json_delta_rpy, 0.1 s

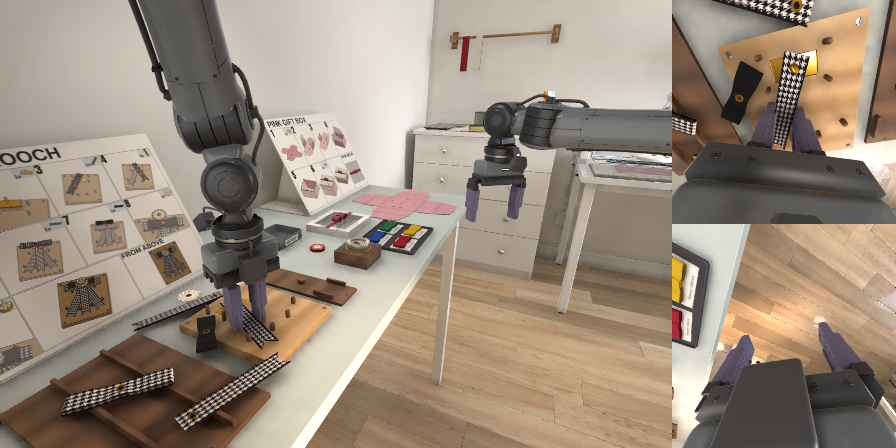R 463 12 74, 0 0 -100, 0 -100 0, 94. L 228 551 26, 0 0 -100, 48 -88 0, 26. Base. Camera -258 500 344, 93 -16 -34, -18 -98 -1

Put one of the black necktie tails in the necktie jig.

{"left": {"position": {"x": 0.6, "y": -0.3, "z": 0.5}, "rotation": {"roll": -0.1, "pitch": 0.0, "yaw": 0.3}, "grip": 0.42}}
